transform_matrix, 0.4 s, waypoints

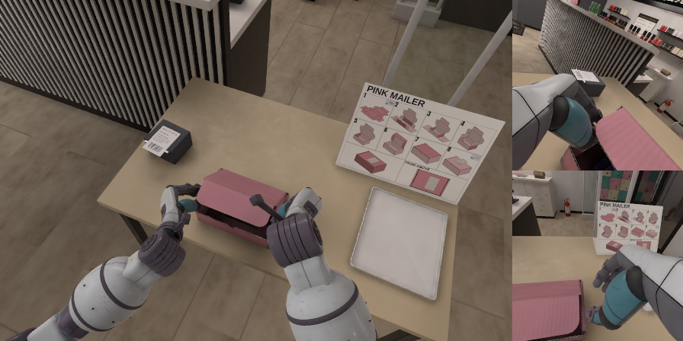R 689 -151 222, 15 37 -92, 91 -41 -2, 40, tips 21 28 153, 30 88 155, 6 88 154. L 700 109 121, 79 -31 -52, -37 -93 0, 0, tips 21 -44 154, 30 -66 156, 6 -62 153. Base. Camera 290 -219 993, 52 20 -83, 40 -92 3
right matrix: 0.385 0.911 0.147 0.689 0.833 -0.411 0.370 -0.151 0.398 -0.020 -0.917 0.222; gripper: 0.040; thumb: 0.021 0.028 0.153; index: 0.030 0.088 0.155; middle: 0.006 0.088 0.154
left matrix: 0.488 -0.368 0.791 0.700 -0.190 -0.930 -0.315 0.109 0.852 0.003 -0.524 0.121; gripper: 0.000; thumb: 0.021 -0.044 0.154; index: 0.030 -0.066 0.156; middle: 0.006 -0.062 0.153
base: 0.000 0.000 0.000

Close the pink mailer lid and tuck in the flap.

right matrix: 0.071 0.988 -0.134 0.701 0.993 -0.058 0.100 -0.076 0.091 -0.140 -0.986 0.237; gripper: 0.062; thumb: 0.021 0.017 0.153; index: 0.030 0.099 0.155; middle: 0.006 0.099 0.154
left matrix: 0.490 -0.372 0.788 0.700 -0.193 -0.928 -0.319 0.110 0.850 0.004 -0.526 0.120; thumb: 0.023 -0.055 0.150; index: 0.029 -0.056 0.152; middle: 0.006 -0.061 0.153
